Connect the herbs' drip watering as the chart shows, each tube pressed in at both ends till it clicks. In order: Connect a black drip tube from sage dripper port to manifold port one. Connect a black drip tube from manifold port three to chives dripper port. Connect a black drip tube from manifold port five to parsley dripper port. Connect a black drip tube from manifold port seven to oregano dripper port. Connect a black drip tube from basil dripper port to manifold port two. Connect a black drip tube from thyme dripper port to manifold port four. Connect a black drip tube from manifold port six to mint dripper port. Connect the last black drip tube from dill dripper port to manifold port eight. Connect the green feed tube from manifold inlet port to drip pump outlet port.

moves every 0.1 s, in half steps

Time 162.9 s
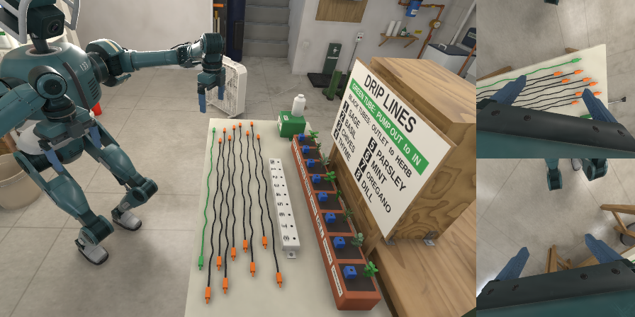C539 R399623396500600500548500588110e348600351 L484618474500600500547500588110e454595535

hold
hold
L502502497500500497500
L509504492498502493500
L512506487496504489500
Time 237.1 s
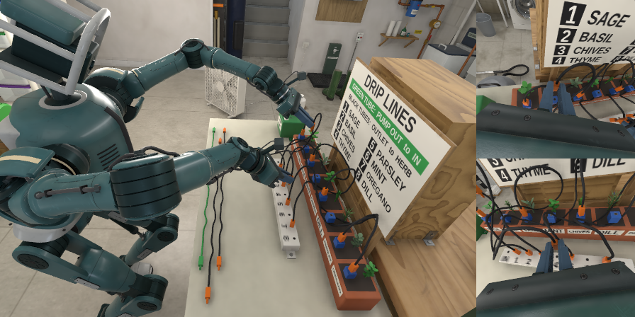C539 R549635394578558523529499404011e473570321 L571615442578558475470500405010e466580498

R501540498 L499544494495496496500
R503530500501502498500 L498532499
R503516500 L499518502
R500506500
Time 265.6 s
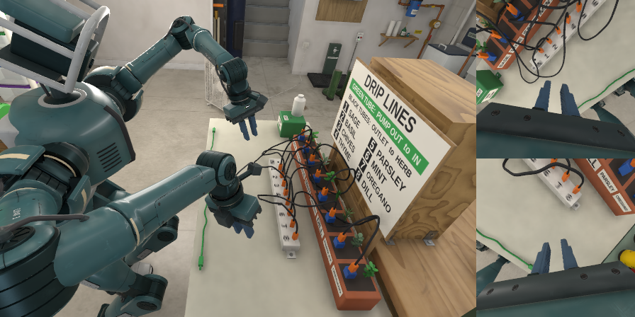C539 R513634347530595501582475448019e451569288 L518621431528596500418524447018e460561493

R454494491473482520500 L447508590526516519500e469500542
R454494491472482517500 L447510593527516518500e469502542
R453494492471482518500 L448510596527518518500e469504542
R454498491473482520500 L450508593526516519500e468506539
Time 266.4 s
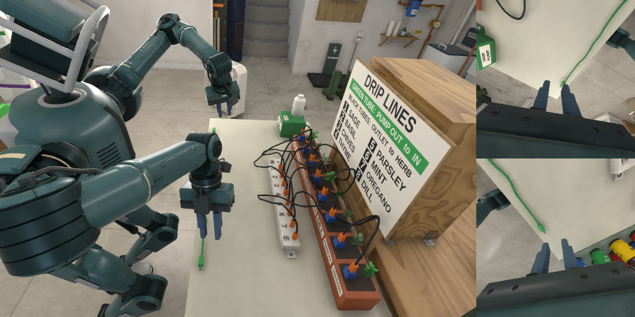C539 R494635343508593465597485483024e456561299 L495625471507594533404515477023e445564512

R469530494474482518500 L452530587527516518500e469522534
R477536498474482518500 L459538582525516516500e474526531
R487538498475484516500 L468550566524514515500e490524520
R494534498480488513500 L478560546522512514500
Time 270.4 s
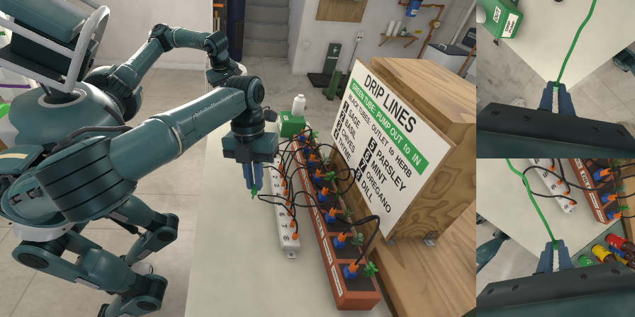C539 R521608360519597484588476460011e462557311 L501615487520596521418528451011e433576524

R603482530523516482500 L563462503480482480500
R603484533523516482500 L566470505478480479500e508492493
R601486539522516481500 L571476506480480477500e508492493
R598484546523516480500 L575478507480482477500
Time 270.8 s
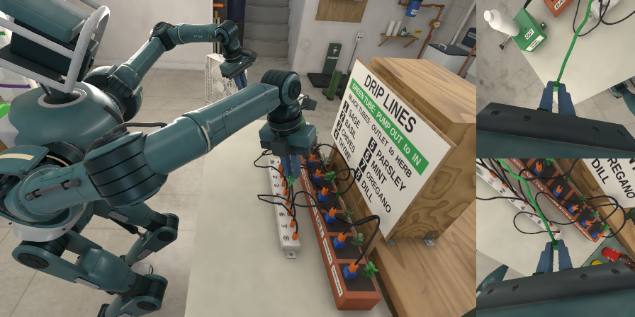C539 R543604368529596497579474445011e469561321 L516608488533594510431531435011e435574523

R588484559523516480500 L575482507478482479500
R576484575522518481500 L577484508478480479500
R549486592522518481500 L573488510480480480500
R525490604522516481500 L574488511480482477500
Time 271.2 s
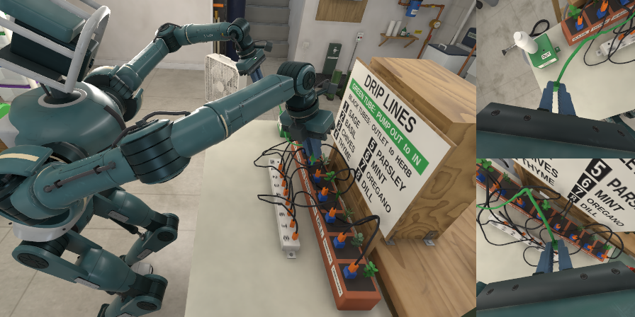C539 R557601385542590508567475430011e474565335 L532605490546589501446528421011e440574521

R503496605523516482500e499492542 L573490510480482477500
R487498608523516482500 L571490509480480480500
R476498605522516484500 L570488510480480480500e520500487
R473502605522516484500 L572486511481482478500e522502487
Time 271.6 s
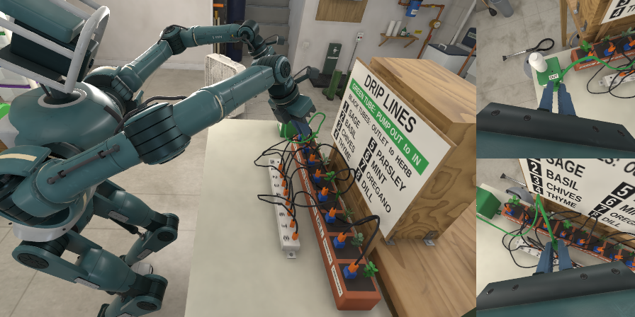C539 R554600408555582516555480419011e473562344 L548602492559581495462522410011e445575518

R477516598522516484500 L571488516481482478500e522506487
R480536593522516484500 L570490517480482480500
R483556580522516484500 L556506519480482480500
R485572566522516484500 L538528519480482480500
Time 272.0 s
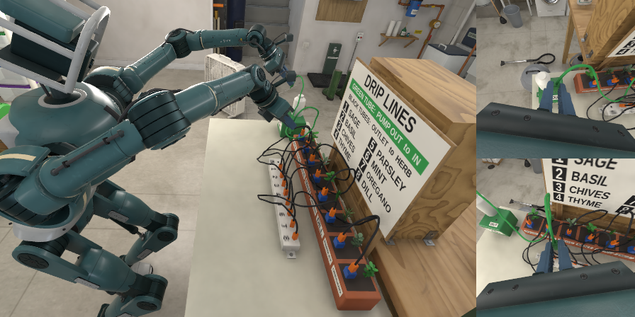C539 R550609427567571521542488410011e472562352 L561602496571570493478513403011e450577515

R490582550522516484500 L521550516480482480500
R495586534521514486500 L508560506482482481500
R496584519520514487500e514530518 L500560500483484482500
R496574512516512489500e525548504 L498554499486488485500
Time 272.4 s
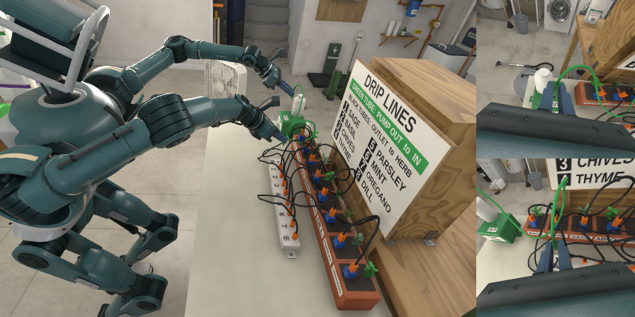C539 R548627434576561524532497405011e473566359 L563614498581559494491502400011e446584520

R498562506512508491500e527552498 L498548499492492491500
R499554502508506493500e517542500 L498542499
R499542502e510530503 L500530500
R497530500e510526500 L503520500
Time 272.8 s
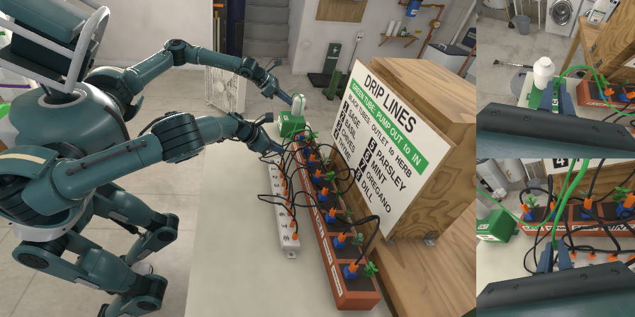C539 R548638435579557524528500404011e477575359 L563622498582556495494500400011e445588522

R500516500e507516498 L503510500
R501506498e503506500
Re501502498
hold
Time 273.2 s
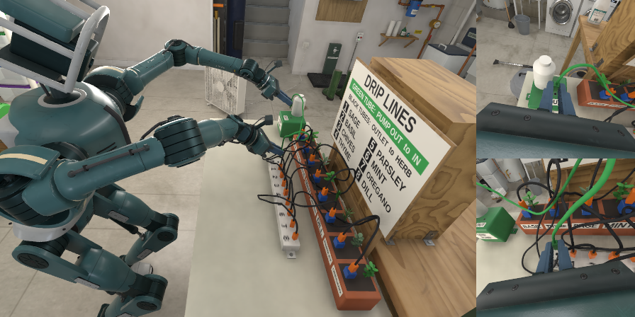C539 R548640435579557524528500404011e478577359 L563623498582556495494500400011e446588522

hold
R499510504 L507520490499502502500
R497522510 L515540484
R500530510499502502500 L514544485
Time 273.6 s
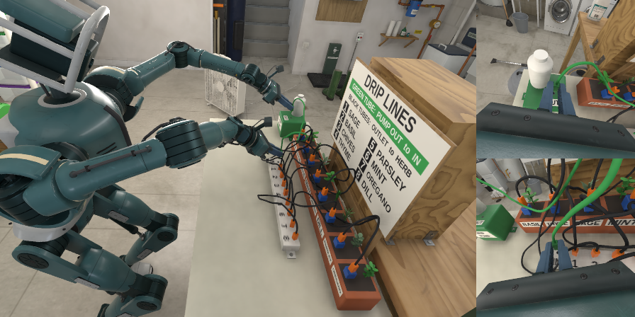C539 R548643436579557523528500404011e479579360 L565629495582557494493499400011e448589520

R501526506e506526505 L506536492
R499520502e508526496 L501526496
R500520500e506522495 L500518500
R501520498e505518496 L500516500
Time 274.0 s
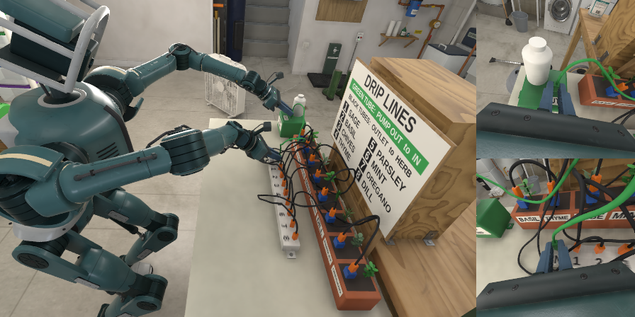C539 R547647436579557523528500404011e480584360 L566633495582557494493499400011e449591520

R503520500 L500522503
R503530500502500501500 L498534499
R503538500 L500538497
R503536500 L500536497
